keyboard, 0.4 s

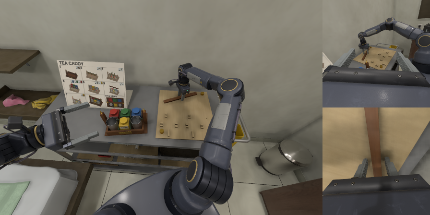R 142 666 648, 0 100 0, -34 0 94, 44. L -242 361 245, 87 7 49, 47 20 -86, 110. Base. Camera 690, 0 77 63, 100 0 0

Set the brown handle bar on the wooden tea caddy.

R> a1 f1 l1 x40
